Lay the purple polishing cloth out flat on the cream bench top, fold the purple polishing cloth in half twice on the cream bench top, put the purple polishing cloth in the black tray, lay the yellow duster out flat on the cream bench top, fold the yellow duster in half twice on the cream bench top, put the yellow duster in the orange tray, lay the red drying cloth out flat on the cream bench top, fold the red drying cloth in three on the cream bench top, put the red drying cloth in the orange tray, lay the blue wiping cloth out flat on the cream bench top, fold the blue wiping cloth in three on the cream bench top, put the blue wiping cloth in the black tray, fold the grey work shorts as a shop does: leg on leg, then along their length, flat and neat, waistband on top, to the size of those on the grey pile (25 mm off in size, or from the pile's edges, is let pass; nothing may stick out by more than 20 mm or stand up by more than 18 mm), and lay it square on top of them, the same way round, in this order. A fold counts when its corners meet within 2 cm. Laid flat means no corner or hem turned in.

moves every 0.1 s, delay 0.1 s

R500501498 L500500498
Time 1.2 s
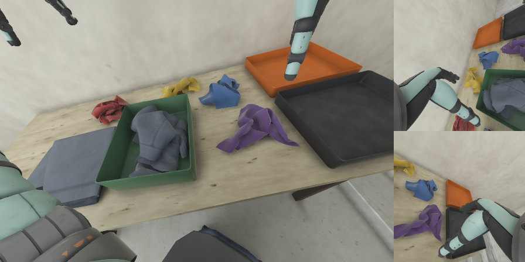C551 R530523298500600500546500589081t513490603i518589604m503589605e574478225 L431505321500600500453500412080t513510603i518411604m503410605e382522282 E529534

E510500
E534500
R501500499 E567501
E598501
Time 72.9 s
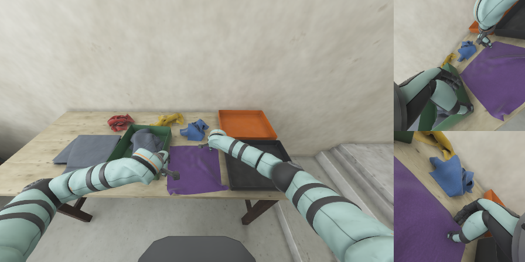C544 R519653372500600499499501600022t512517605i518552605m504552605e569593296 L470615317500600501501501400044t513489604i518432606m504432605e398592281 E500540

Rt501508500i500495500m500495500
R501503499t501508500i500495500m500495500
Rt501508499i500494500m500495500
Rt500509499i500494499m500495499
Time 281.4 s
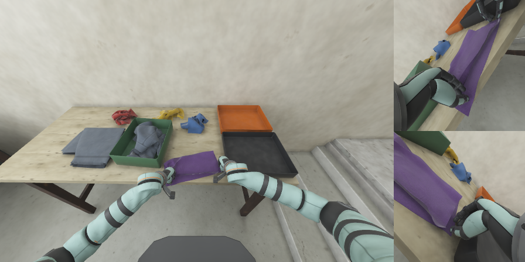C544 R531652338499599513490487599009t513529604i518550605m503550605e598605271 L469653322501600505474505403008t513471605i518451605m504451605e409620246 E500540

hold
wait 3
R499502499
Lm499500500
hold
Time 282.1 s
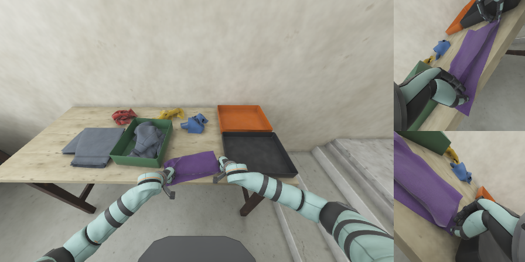C544 R531652337499599513490487599009t513529604i518550605m503550605e598605270 L469653322501600505474505403008t513471605i518451605m504451605e409620246 E500540

R500502500
Lm500499500
hold
R500502499
R500503499
Lm501500500
R500504500
hold
Li501500500
Rt500499501
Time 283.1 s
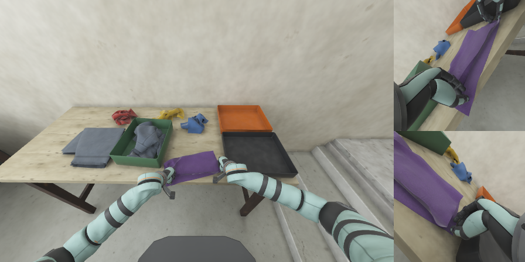C544 R531652338499599513490487599008t513529604i518550605m503550605e598605271 L469653322501600505474505403008t513471605i518451605m504451605e409620246 E500540

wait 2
R500504499 Li499501500
R501504498 L501502500
R502503496 L502503500
R502503494
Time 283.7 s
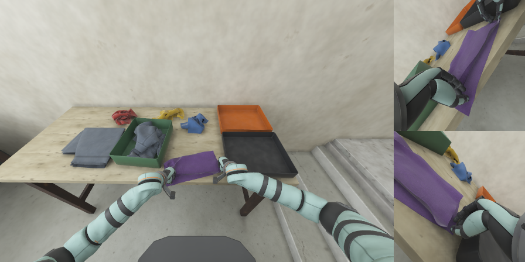C544 R531652337499599513490487599007t513530604i518550605m503550605e598605270 L470653322501600505474505403008t513471605i518451605m504451605e410620246 E500540

R503504493t500497501 L502503499i500499500
R503504493t500496501 L502503499
R503504493 L502503500
R503504492t499494501 L502503500m499500501
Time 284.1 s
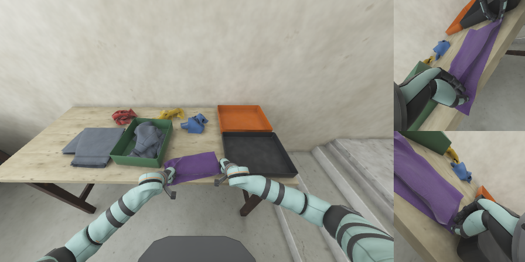C544 R532652335499599513490487599006t513531604i518550605m503550605e599606269 L470653322501600505474505403007t513471605i517452605m504451605e410621246 E500540

R503504492 L503503500
R503504492t499493501 Lt499499500i500498501
R503504493 L502504499
R503505493t499493502 L502504499
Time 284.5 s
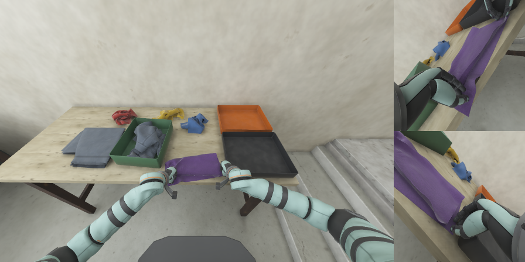C544 R533652332499599513490487599007t513530604i518550605m503550605e601606266 L471653322501600505474505403007t513471605i517451605m503452605e411621247 E500540

R503504493 L502503500
R503504494t499492502 Lt500499499i501499500m500498500
R502505496 L501504500t500499500
Lm501498501
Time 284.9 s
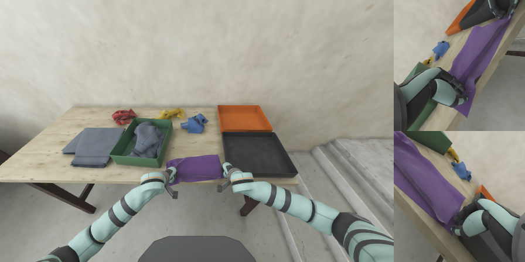C544 R534652329499599513490487599007t513530604i518550605m503550605e602606264 L472653322501600505474505403006t512470604i518451605m503451605e412621247 E500540

hold
R501505499t499492501 Lt501500500
hold
Rt498491501
R501503499t498485501i500506500m500506500 L500502500t500505500i499495500m500493501
R501500499t498478501i500511501m500511501 L500499500t500512499i499488500m500486500
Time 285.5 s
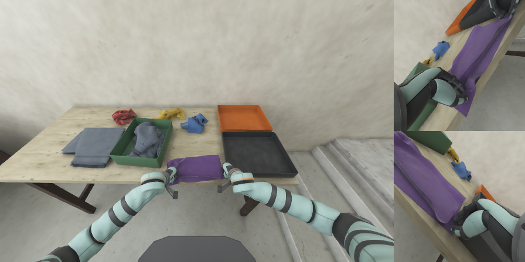C544 R534652329499599513490487599008t513529604i518550605m503550605e602606264 L472653322501600505474505403007t513470605i518451605m504451605e412621247 E500540

R500496500t499477500i500512501m500512501 L501494500t500516500i499486500m500481500
R500492500t500482499i500508500m500508500 L501490499t500510500i500491500m500490499
R500488500t501499500 L500487499m500498500
R499487500t501508500 L500486499
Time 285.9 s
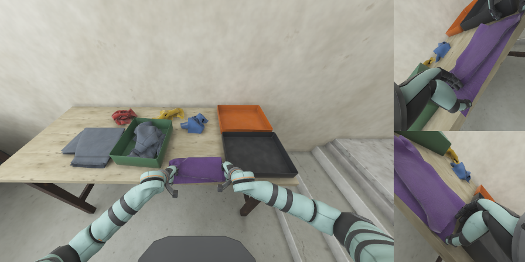C544 R534650329499599513490487599044t511506605i518562606m503562606e603606264 L472649322501600505474505403035t513484605i517437605m504434605e412621247 E500540

R497486498499500499500t501510500 L499485498
R493483495496498499500 L496483497499500501500
R490481493494496499500e497493513 L493482497498500501500
R489481492493496499500t500502500 L491481497498500501500
